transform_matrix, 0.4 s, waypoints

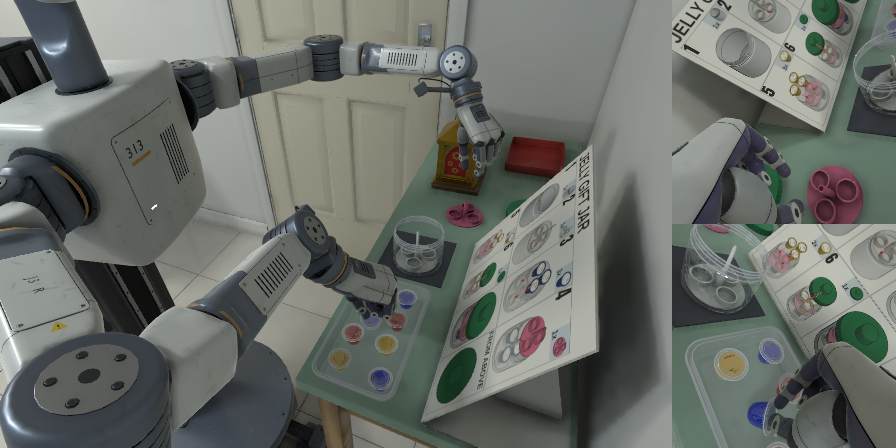R 486 -57 46, 1 1 -100, 93 38 1, 0, tips 15 37 124, 16 57 125, 7 43 74, -10 40 66, -21 39 60. L 654 311 123, 0 -1 -100, -56 83 -1, 13, tips 15 -27 124, 15 -66 125, 7 -44 74, -10 -40 66, -21 -39 60. Base. Camera 567 -510 602, -22 76 -61, 97 22 -8
right matrix: -0.375 0.927 0.011 0.486 0.927 0.375 0.005 -0.057 0.001 0.012 -1.000 0.046; gripper: 0.000; thumb: 0.015 0.037 0.124; index: 0.016 0.057 0.125; middle: 0.007 0.043 0.074; ring: -0.010 0.040 0.066; little: -0.021 0.039 0.060
left matrix: -0.828 -0.560 0.003 0.654 -0.560 0.828 -0.008 0.311 0.002 -0.009 -1.000 0.123; gripper: 0.013; thumb: 0.015 -0.027 0.124; index: 0.015 -0.066 0.125; middle: 0.007 -0.044 0.074; ring: -0.010 -0.040 0.066; little: -0.021 -0.039 0.060
base: 0.000 0.000 0.000

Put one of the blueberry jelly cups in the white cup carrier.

right matrix: -0.376 0.927 0.010 0.481 0.927 0.376 0.006 -0.045 0.001 0.011 -1.000 0.049; little: -0.021 0.039 0.059
left index: 0.016 -0.066 0.125; middle: 0.007 -0.044 0.073; ring: -0.010 -0.041 0.066
